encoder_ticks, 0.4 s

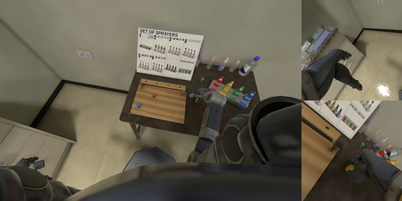R joints 19 -3 17 93 9 -54 -14, 405 -402 35, 0 0 -100, 91 -41 0, 12, tips 15 34 123, 26 61 125, 6 61 125, -10 40 61, -21 39 55. L joints 49 -22 32 130 32 -79 -32, 179 430 164, 0 0 -100, -77 -64 0, 96, tips 15 12 123, 21 -106 124, 4 -106 125, -13 -107 122, -28 -104 102. Torso joints 651. Base. Camera 95 -14 743, 46 -10 -88, -21 -98 0
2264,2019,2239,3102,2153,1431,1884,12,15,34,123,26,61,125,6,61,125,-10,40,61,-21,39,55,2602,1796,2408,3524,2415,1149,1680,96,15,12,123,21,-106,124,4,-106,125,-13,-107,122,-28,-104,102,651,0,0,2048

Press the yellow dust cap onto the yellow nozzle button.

2311,2133,2284,3119,2107,1314,1903,0,17,46,119,22,54,122,6,54,122,-10,41,58,-21,40,53,2602,1796,2408,3525,2415,1149,1680,96,15,12,123,21,-106,124,4,-106,125,-13,-107,122,-28,-104,102,651,0,0,2048
